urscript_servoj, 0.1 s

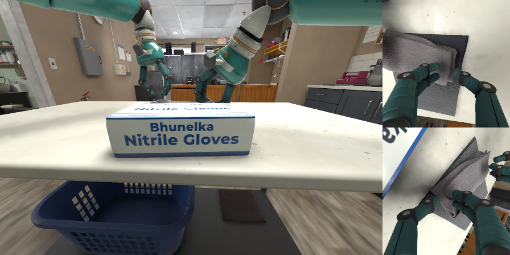R joints 94 55 -60 111 -114 64 -147, 566 -18 906, 43 43 -79, 56 57 61, 23, tips 0 -20 146, 12 19 147, -12 19 146. L joints 111 47 -69 58 -81 92 119, 643 143 926, -3 -16 -99, 12 98 -16, 25, tips 0 21 146, 12 -20 147, -12 -21 146. Torso joints 396. Head 3 20. Camera 190 5 962, 94 5 -34, 5 -100 0
servoj([1.6475, 0.9676, -1.0413, 1.9330, -1.9869, 1.1230, -2.5697]) # right
rq_move(209) # right
set_thumb([0.000, -0.020, 0.146]) # right
set_index([0.012, 0.019, 0.147]) # right
set_middle([-0.012, 0.019, 0.146]) # right
servoj([1.9458, 0.8176, -1.2057, 1.0099, -1.4164, 1.6102, 2.0855]) # left
rq_move(205) # left
set_thumb([0.000, 0.021, 0.146]) # left
set_index([0.012, -0.020, 0.147]) # left
set_middle([-0.012, -0.021, 0.146]) # left
set_torso([0.396])
set_head([0.0518, 0.3503])

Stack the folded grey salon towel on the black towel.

servoj([1.6450, 0.9737, -1.0400, 1.9373, -1.9853, 1.1216, -2.5714]) # right
rq_move(210) # right
set_thumb([0.000, -0.021, 0.145]) # right
set_middle([-0.012, 0.020, 0.146]) # right
set_thumb([0.000, 0.022, 0.146]) # left
set_middle([-0.012, -0.020, 0.147]) # left
